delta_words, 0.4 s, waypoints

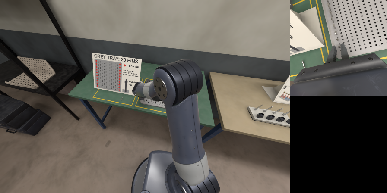R -4 603 514, 13 85 51, 97 0 -24, 16. Base. Camera 665, 0 76 64, 100 0 0

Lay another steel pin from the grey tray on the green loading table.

R right 1 down 27 away 1 tipaway 0 B500500500
